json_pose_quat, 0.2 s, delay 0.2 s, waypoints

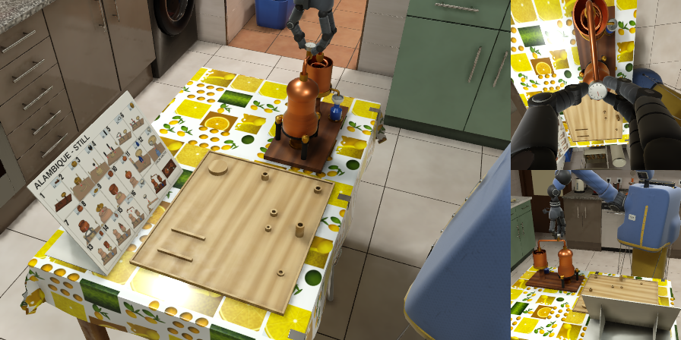R 774 -236 358, 0 0 -100, -97 -25 0, 22, tips 0 -23 176, 15 21 178, -15 23 178. Base. Camera -27 792 1046, 52 -53 -67, -71 -71 0
{"arm": {"position": [0.774, -0.236, 0.358], "rotation": [0.001, -0.790, 0.613, 0.002], "gripper": 0.022, "thumb": [0.000, -0.023, 0.176], "index": [0.015, 0.021, 0.178], "middle": [-0.015, 0.023, 0.178]}, "base": [0.000, 0.000, 0.000]}

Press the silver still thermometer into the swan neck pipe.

{"arm": {"position": [0.775, -0.236, 0.356], "rotation": [0.001, -0.790, 0.613, 0.003], "gripper": 0.008, "thumb": [0.000, -0.003, 0.168], "index": [0.015, 0.007, 0.173], "middle": [-0.015, 0.006, 0.172]}, "base": [0.001, 0.000, 0.000]}
